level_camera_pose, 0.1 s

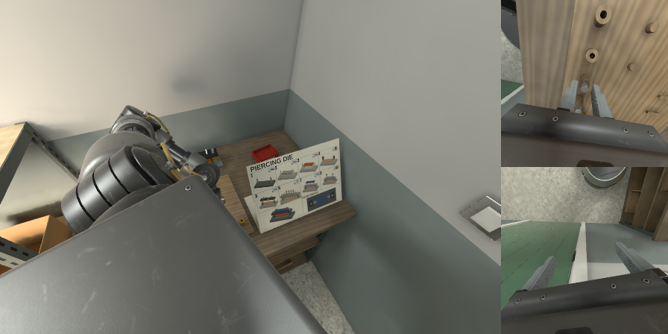R 574 364 -60, 0 100 0, -62 0 78, 110. L -129 735 340, 0 100 0, -40 0 92, 26. Base. Head 52 48. Camera 802, 0 74 67, 100 0 0
R644591235500600500438500578110 L468684335500600500460500592026 B500500500 E500500

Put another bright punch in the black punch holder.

hold
